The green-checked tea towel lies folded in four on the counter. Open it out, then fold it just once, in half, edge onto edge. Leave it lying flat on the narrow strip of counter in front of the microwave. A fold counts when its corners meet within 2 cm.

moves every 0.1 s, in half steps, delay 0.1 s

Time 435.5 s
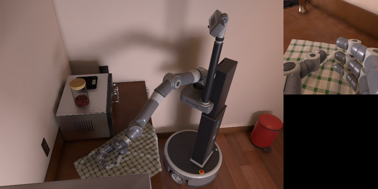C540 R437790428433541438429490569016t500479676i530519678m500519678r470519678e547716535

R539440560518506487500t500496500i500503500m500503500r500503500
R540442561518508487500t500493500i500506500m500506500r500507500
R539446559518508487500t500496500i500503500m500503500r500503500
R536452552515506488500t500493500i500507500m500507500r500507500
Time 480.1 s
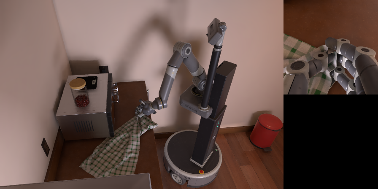C540 R489809558442571540541483590000t500495676i530498675m500515681r470496673e565682576

hold
R497504505
R496504507502498501500
R494504512
R492504520502498501500
R489504526502496501500
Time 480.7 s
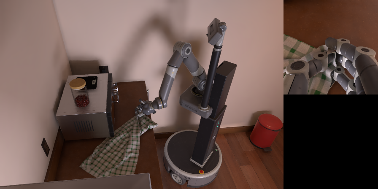C540 R488809558441571539540483590000t500495676i530498675m500515681r470496673e565682577

R488504528502494501500
R486504531502494501500
R485504533502494501500
R486504536504494502500
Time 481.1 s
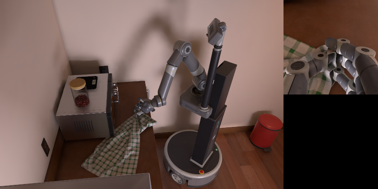C540 R485809564440570538537483591000t500495676i530498675m500515681r470494672e566681580

R485504537504494502500
R485504537502494501500
R485504537503494499500
R485504533504494500500
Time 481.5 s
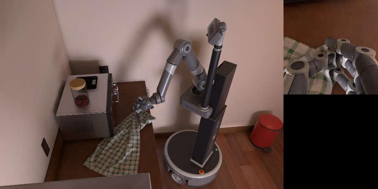C540 R483809570438569536533482593000t500495676i530498675m500515681r470494672e566680583

R486504531504494502500
R489504526
R491504527502496501500
R493504519
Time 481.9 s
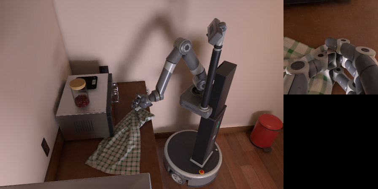C540 R480809577436569534529480594000t500495676i530498675m500515681r470494672e567679586

R494504512
R495504509
hold
hold
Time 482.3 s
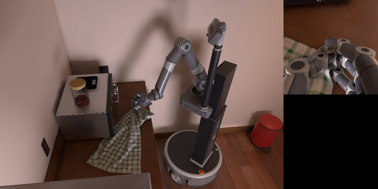C540 R479809579436569533528480594000t500495676i530498675m500515681r470494672e567679587

hold
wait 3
R497504505502498501500
R497504510
R494504517502498501500
